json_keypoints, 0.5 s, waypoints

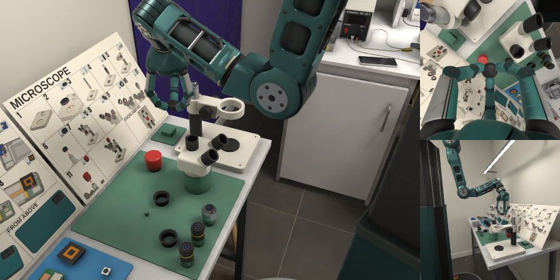R 427 13 214, 0 0 -100, -62 78 0, 23, tips 0 -21 152, 17 10 152, -16 9 151. Base. Camera -138 462 677, 55 -55 -63, -72 -69 -1
{"arm": {"points": [427.5, 13.1, 333.8, 440.4, -3.6, 213.7, 413.6, 30.1, 213.9], "thumb": [0.0, -20.6, 151.5], "index": [17.4, 10.0, 151.5], "middle": [-16.4, 9.5, 151.0]}, "base": [0.0, 0.0, 0.000]}

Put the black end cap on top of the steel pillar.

{"arm": {"points": [468.0, -79.0, 358.8, 477.0, -90.6, 238.8, 458.5, -68.2, 238.8], "thumb": [0.0, -1.7, 142.6], "index": [-5.6, -4.9, 137.1], "middle": [4.5, -2.5, 138.5]}, "base": [0.2, 0.0, 0.000]}
